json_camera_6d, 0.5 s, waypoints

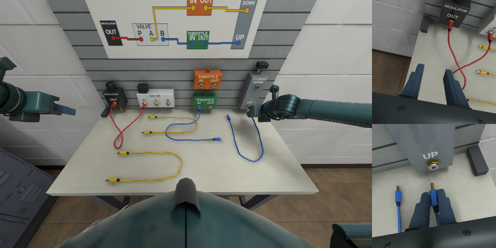R 320 -50 605, -1 3 100, 100 -1 1, 15. L -395 -40 402, -2 11 99, 100 0 2, 34. Base. Head 0 45. Camera 455, 0 -71 -70
{"right": {"position": [0.320, -0.050, 0.605], "rotation": [-0.013, -1.000, 0.028, 1.000, -0.012, 0.008], "gripper": 0.015}, "left": {"position": [-0.395, -0.040, 0.402], "rotation": [-0.002, -0.994, 0.109, 1.000, 0.000, 0.018], "gripper": 0.034}, "base": [0.000, 0.000, 0.000], "head": [-0.001, 0.780]}

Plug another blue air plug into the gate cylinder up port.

{"right": {"position": [0.328, -0.069, 0.613], "rotation": [-0.012, -1.000, 0.019, 1.000, -0.012, 0.008], "gripper": 0.000}, "left": {"position": [-0.395, -0.040, 0.402], "rotation": [-0.002, -0.994, 0.109, 1.000, 0.000, 0.018], "gripper": 0.034}, "base": [0.000, 0.000, 0.000], "head": [0.000, 0.780]}
